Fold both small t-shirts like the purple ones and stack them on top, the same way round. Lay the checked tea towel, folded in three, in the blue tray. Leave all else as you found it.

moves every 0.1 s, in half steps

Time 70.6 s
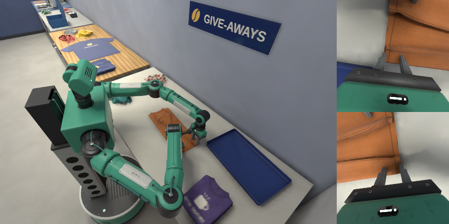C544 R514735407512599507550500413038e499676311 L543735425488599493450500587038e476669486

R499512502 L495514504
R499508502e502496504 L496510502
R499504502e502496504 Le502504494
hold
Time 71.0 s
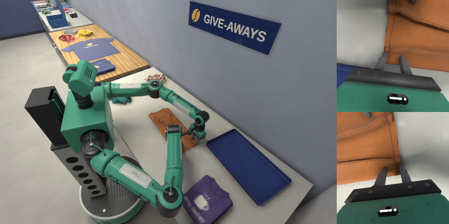C544 R514737407513599507550500413038e499676311 L542736425488599492450501587038e476670486

L496508502
hold
R499502502500500500492 L496508502502500501492
hold
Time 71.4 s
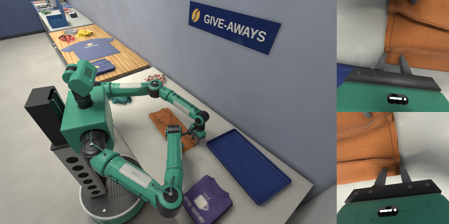C544 R514737407513599507550500413038e499676311 L542737425488599493450501587031e476670486

L496508502500500500492
hold
L498508503501500503492
hold
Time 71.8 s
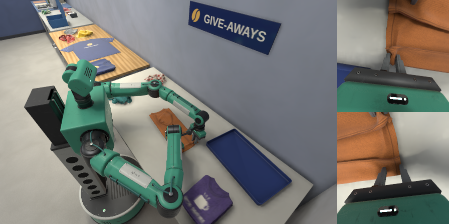C544 R514737407513599507550500413030e499676311 L542737425488599492450501587016e476670486

R498502499499500502492 L496508502502500501493
hold
R499502502498500499492 L497508501500500500496
hold
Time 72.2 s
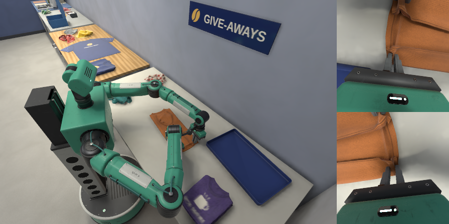C544 R514737407513599507550500414015e499676311 L542736425488599493450500587007e476670486

R498502499500500500494 L497508501500500500497
R498502499
R498502499499500502497
hold
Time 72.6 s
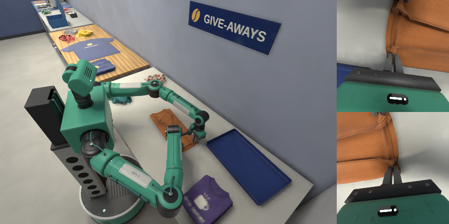C544 R514737407512599507550500414006e499676311 L542736425488599493450500587006e476670486

R499502502498500499497
hold
hold
hold
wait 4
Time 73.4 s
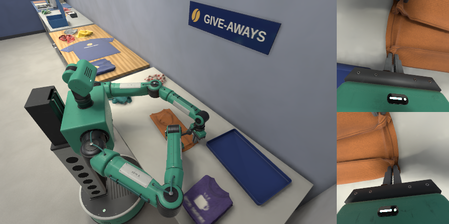C544 R514737407513599507550499413005e499676311 L542736425488599493450500587006e476670486

R498488503 L495494504
R494472510 L492478509497500501500
R488452519497500498500 L488454516496500500500
R481438526495500497500 L484436521497500498500
